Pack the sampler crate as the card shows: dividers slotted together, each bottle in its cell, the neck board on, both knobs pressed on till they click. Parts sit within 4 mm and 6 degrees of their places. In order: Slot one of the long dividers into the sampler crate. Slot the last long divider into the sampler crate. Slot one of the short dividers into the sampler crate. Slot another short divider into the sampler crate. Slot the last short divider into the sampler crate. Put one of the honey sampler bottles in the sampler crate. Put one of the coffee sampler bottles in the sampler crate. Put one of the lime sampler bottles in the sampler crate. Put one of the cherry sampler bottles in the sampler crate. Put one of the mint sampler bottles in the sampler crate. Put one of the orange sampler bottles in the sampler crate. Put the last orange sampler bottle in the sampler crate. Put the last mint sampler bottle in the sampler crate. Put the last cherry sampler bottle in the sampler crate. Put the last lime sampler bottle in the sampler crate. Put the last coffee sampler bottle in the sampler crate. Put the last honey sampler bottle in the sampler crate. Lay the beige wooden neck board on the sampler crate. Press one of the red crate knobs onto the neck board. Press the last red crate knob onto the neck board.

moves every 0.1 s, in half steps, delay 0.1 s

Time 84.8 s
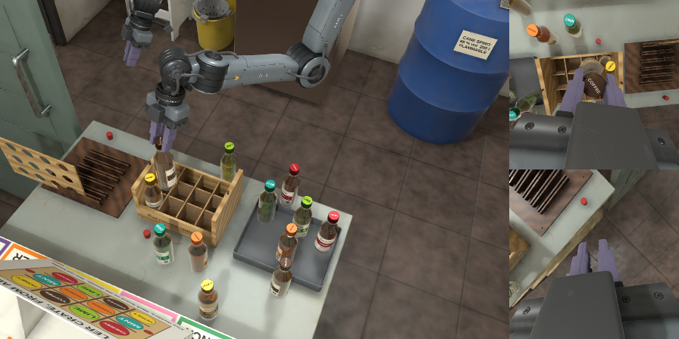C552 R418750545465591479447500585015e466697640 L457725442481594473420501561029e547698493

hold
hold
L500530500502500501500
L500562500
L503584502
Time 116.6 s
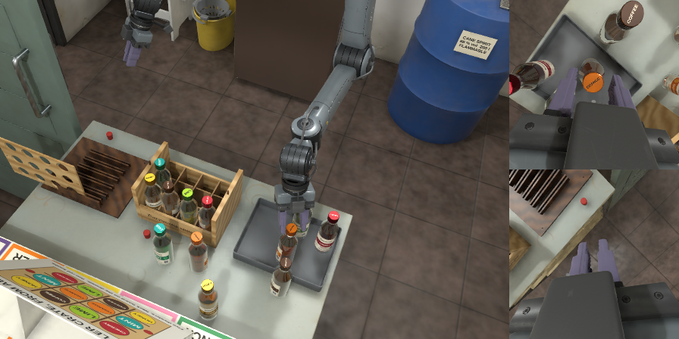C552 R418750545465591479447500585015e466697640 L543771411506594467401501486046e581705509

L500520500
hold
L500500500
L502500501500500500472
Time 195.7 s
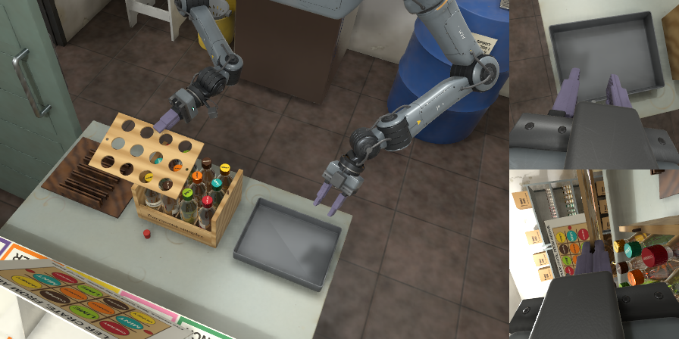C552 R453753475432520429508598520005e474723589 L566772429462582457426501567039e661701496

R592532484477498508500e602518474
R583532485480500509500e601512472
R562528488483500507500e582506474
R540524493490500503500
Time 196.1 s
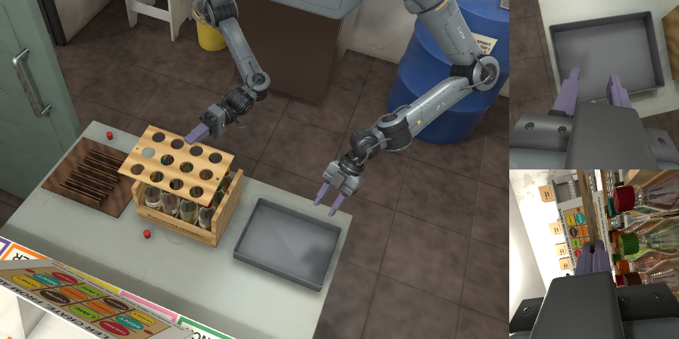C552 R471760472432505427501600505005e491725585 L566772429462582457426501567039e661701496

R517520497
R503518498498500501500
R499512498
hold
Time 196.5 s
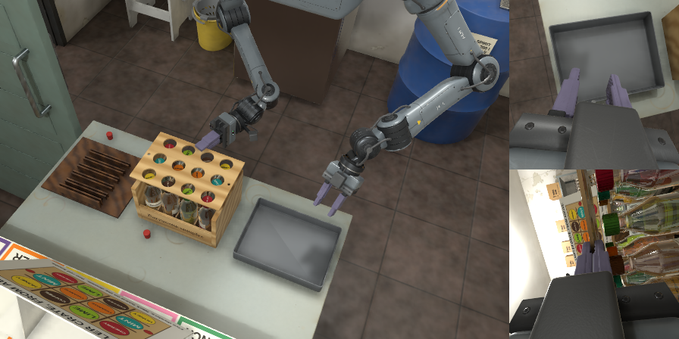C552 R477765471432500427500600501005e499726580 L566772429462582457426501567039e661701496

hold
R499504503
R498508504498500501500
R498512501
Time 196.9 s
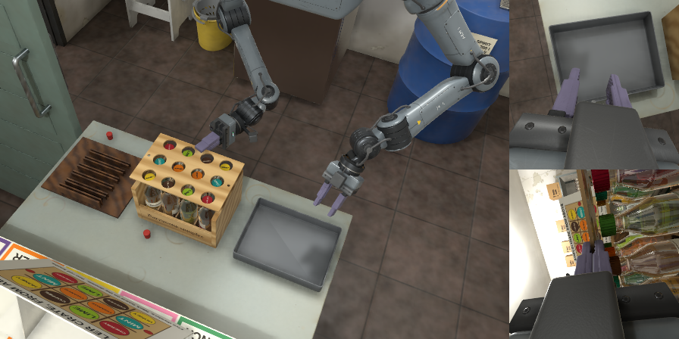C552 R476766471432500427500600501005e499726580 L566772429462582457426501567039e661701496

R498514501
R498520501
R500524500
R500522500
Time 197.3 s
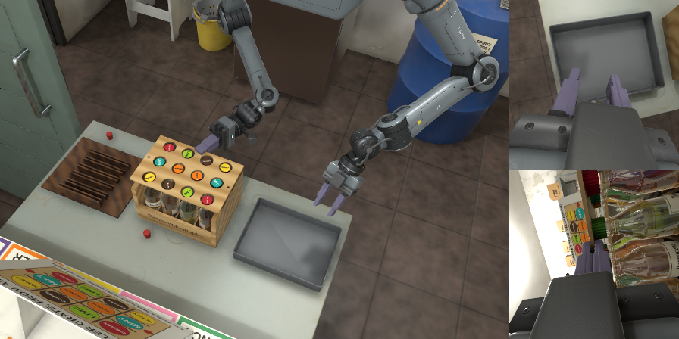C552 R476770472432500427499600500005e501726578 L566772429462582457426501567039e661701496

R500520500
R500522500
R500520500
R500512500
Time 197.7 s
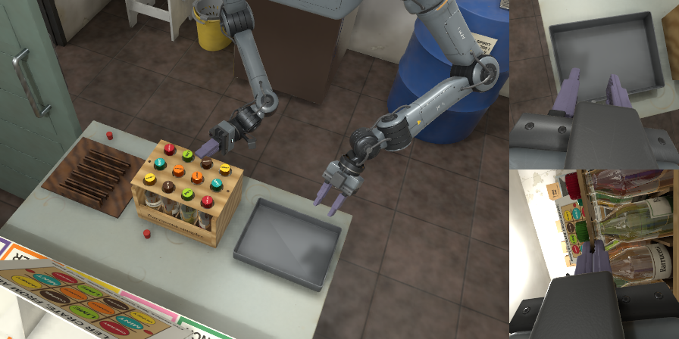C552 R476774472432499427499600500005e502726576 L566772429462582457426501567039e661701496

R500504500
hold
hold
R500504500502498499515
R500504500502498499507
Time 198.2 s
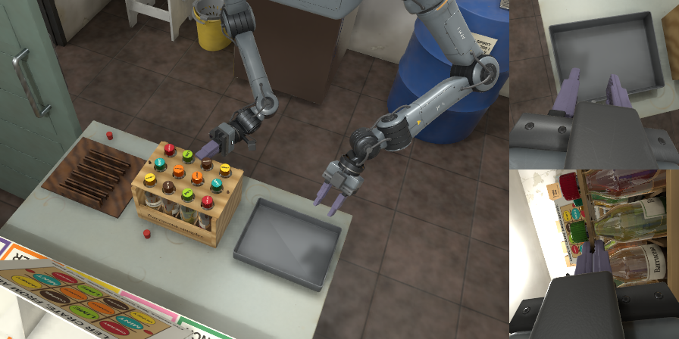C552 R476775471432499427499600500005e503726575 L566772429462582457426501567039e661701496

R500504500500500500500
hold
hold
hold
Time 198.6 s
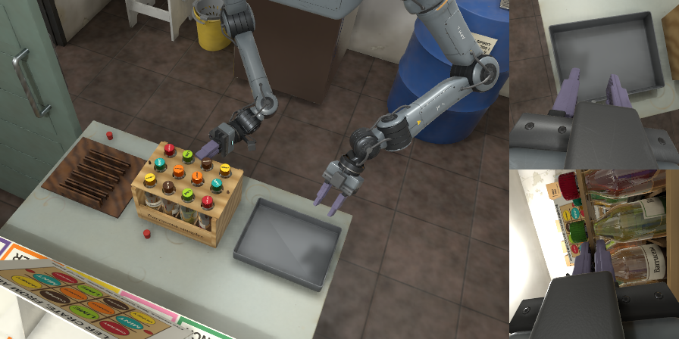C552 R476776471432499426499600500019e503726575 L566772429462582457426501567039e661701496

hold
hold
R508500509
R521500525
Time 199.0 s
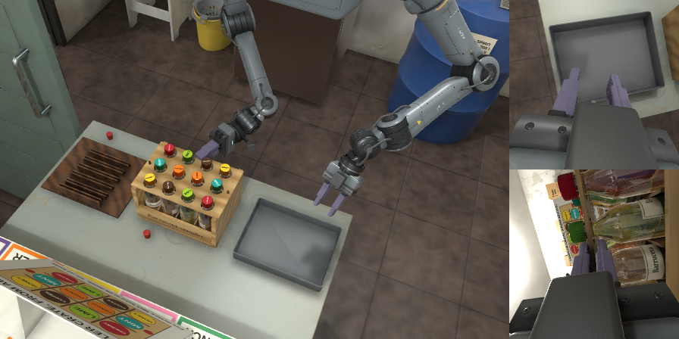C552 R477776472432499427499600500012e503726575 L566772429462581457426501567039e661701496

R531496535502500499500
R533490534505500497500
R531488535510498494500e494490542
R533488538516498491500e488488551
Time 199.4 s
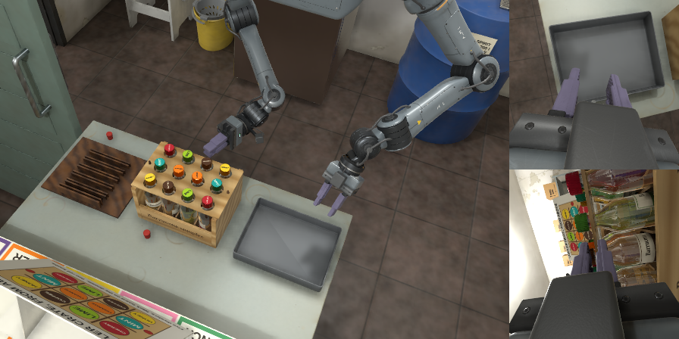C552 R483774479432503426501600503012e505725581 L566772429462582457426501567039e661701496

R537492541521498488500
R540496542525496488500
R536500539524496489500
R530502533519498489500
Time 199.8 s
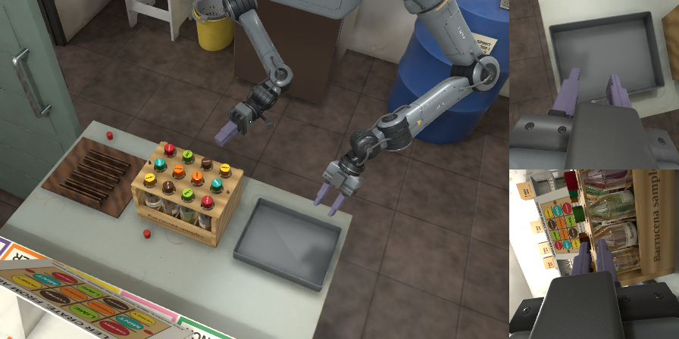C552 R491773488435521427510598520012e503721593 L566772429462582457426501567039e661701496

R522500522512500493500
R509500511505500497500
hold
hold
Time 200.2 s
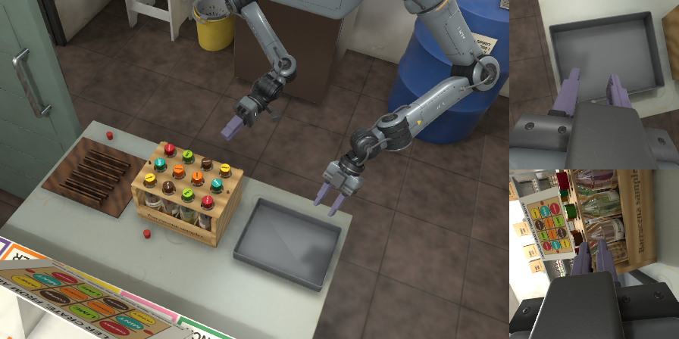C552 R495773492437530429514595527012e504719598 L566772429462582457426501567039e661701496

hold
hold
hold
R501500497
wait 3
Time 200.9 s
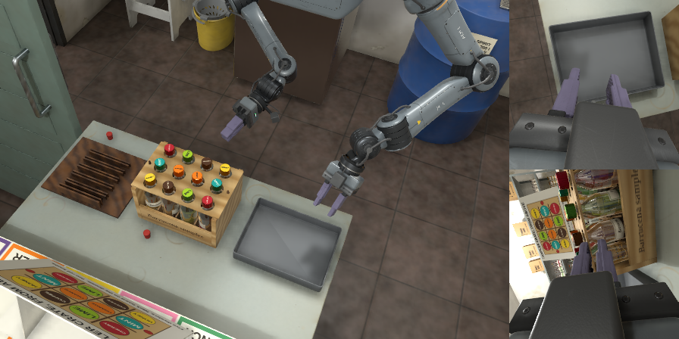C552 R495773492437530429514595527012e504719598 L566772429462582457426501567039e661701496

R501494502 L500494500
R500482500e496484500 L500482500e500482500
R500470500e496468498 L500470500e500466500
R499466498e499462498 L500466500e498462501
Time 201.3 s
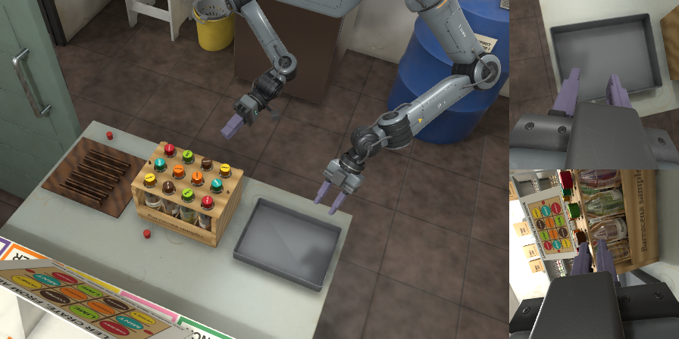C552 R495769492437530428514595527012e503715598 L566768429462581457426501567039e661697496

R500474500e500470500 L500474500e498472501
R500486500 L500488500
R500496500 L500496500
hold
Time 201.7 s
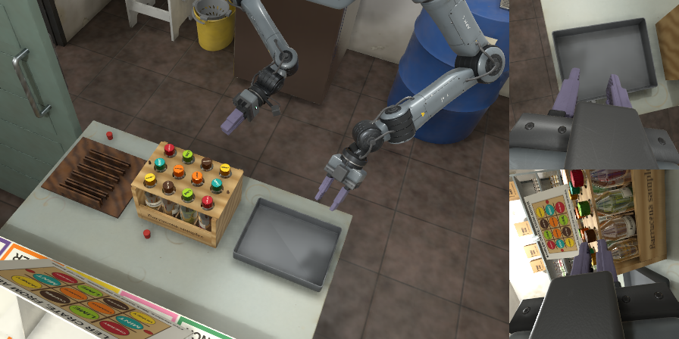C552 R495766492437530429514595527012e504711598 L566764429462582457426501567039e661693496

hold
hold
B500501504
B501504515
B502509530
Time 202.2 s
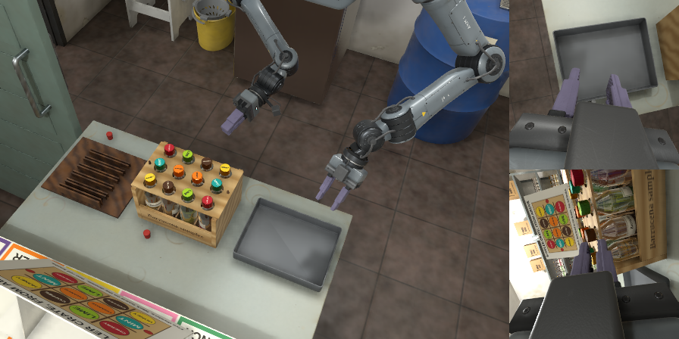C552 R496765491437530428514595527012e504712597 L567764429462582456426501567039e662694497

B503513545
B503516557
B503519564
B504520568
